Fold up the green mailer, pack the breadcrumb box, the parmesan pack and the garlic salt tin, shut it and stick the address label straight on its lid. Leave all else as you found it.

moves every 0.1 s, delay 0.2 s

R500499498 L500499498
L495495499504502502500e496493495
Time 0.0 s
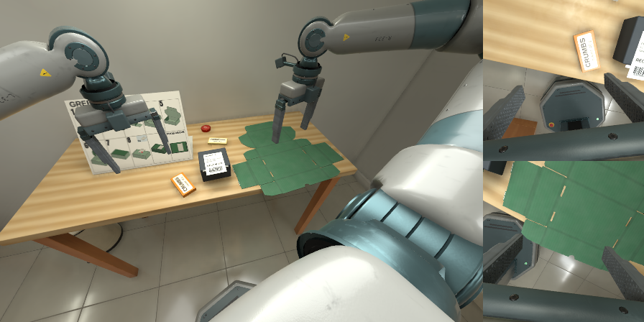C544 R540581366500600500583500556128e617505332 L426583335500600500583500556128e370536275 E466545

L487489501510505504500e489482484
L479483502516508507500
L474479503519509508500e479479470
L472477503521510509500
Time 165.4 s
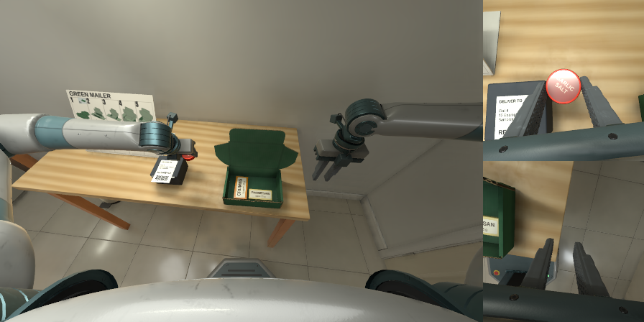C551 R570626331500600500600500493032e646542297 L442631359499586550600500501054e360557310 E500552

L545497466499503500500
L557500478e556509546
L563500485500504500500
L565500486500504500500
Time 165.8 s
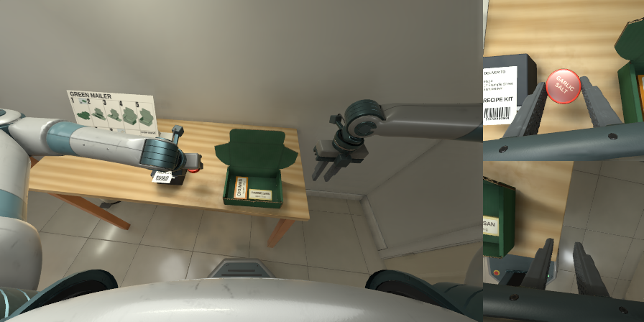C551 R570626331500600500600500493032e646543298 L451631347500587550600500499054e366559316 E500552

L564499486500504500500e571510541
L564499485500504500500
L564500486500504500500
L562503491
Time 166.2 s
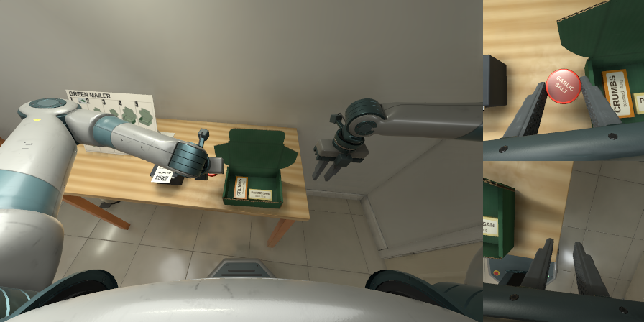C551 R570625331500600500600500493032e646542297 L473630343502587550600501495054e391562333 E500552

L559507495e564511518
L555510499
L554511500501501499500
L554512501
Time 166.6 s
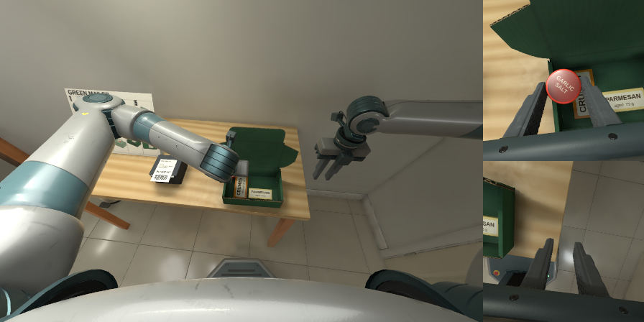C551 R570625331500600500600500493032e646542297 L492632341503587549600501493054e412566340 E500552

L554511501e555512505
L555510501
L552510500
L538507499
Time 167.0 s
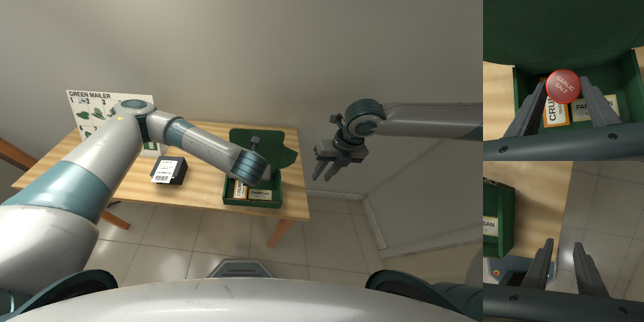C551 R570626331500600500600500493032e646542297 L507636342503587550600501493054e425569341 E500552

L522503499
hold
hold
hold
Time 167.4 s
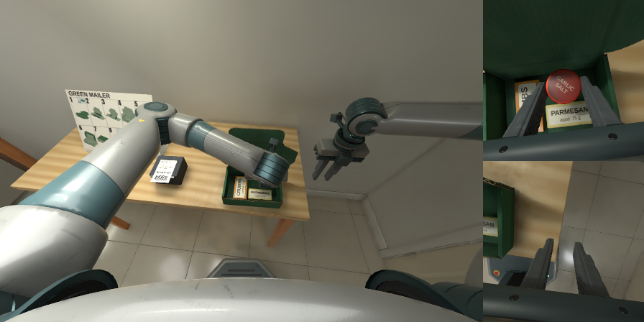C551 R570625331500600500600500493032e645542297 L518638342503587550600501492054e438572342 E500552

hold
L500509501
L499519504e499508498
L499528506
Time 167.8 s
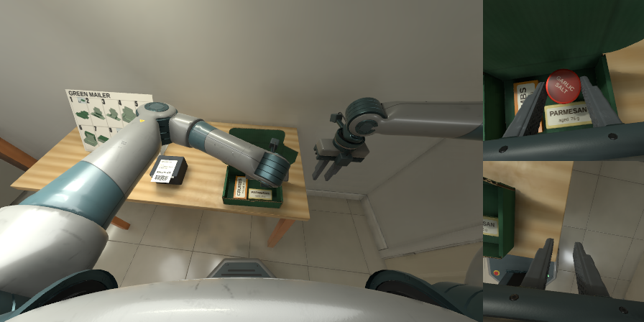C551 R570625331500600500600500493032e646542297 L519638342504586550600500492054e439572342 E500552

L500530506
L500531506
L500530505
L500526504
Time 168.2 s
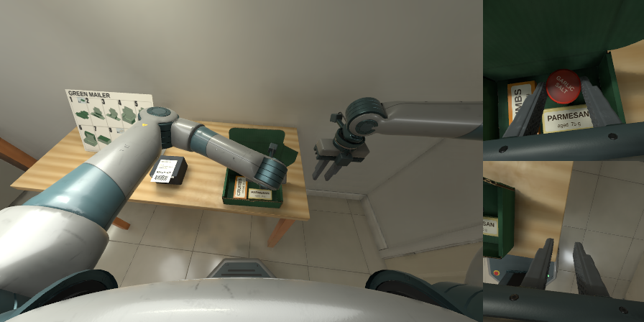C551 R570625331500600500600500493032e646542297 L519646344503587550600500492054e438575341 E500552

L499521501500500500500
L499516501e500507497
L499513499500500500514
L499509499
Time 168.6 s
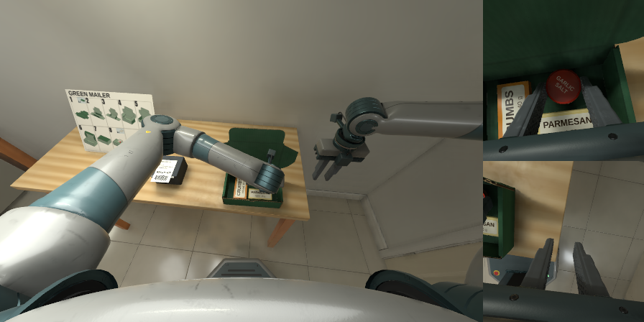C551 R570625331500600500600500493032e646542297 L519655345503587550600501492054e438581339 E500552

hold
hold
hold
hold
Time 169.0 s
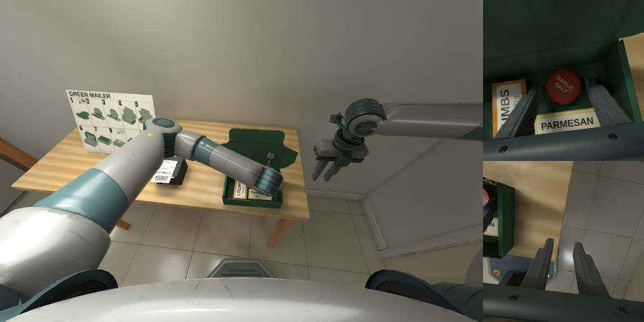C551 R570626331500600500600500493032e646542297 L519658345503587550600501492068e438583339 E500552

hold
hold
hold
hold
L498499499
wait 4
L499486496499500500500
L498474493497500500500
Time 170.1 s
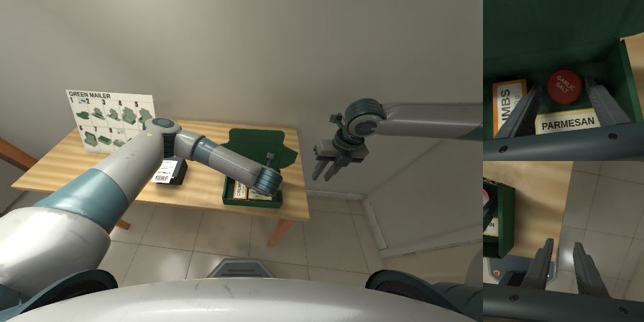C551 R570626331500600500600500493032e646542297 L519658345503587550600501492068e438583339 E500552

L498463491496500500500e499478507
L498460489496500500500
L498458489496500500500
L496458489496501501495
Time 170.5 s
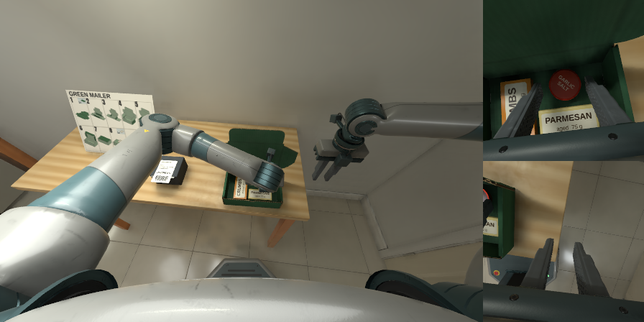C551 R570626331500600500600500493032e646542297 L518649343503588547600500492068e437577340 E500552

L489462491494506503500
L481467493493512506495
L474471496492517507500e470466504
R498498499500499500508 L471473496492520508495
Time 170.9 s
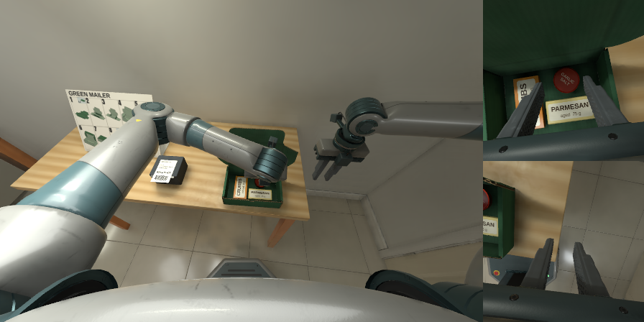C551 R570625331500600500600500493032e646542297 L517638341503590543599501489057e436572342 E500552

R496492500500493500500 L469472497492521508500
R494486501500487500500 L469473497492522508495
R493481502500481500500 L468473497491522508500
R492478502500479499500 L468473497491522508495
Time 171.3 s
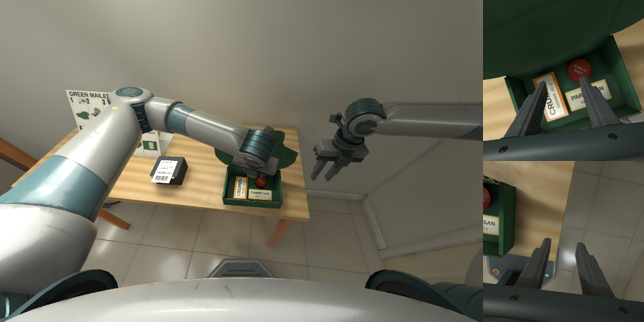C551 R569625331500600500600500498040e645542298 L507629340504594534594508466048e424560343 E500552

R491478502500478499500 L467473496491521508500
R491477502500477499500 L468474497492521508497
R491477502500477500500 L469475501493521507500
R491477502500477500500 L471478505494521505500
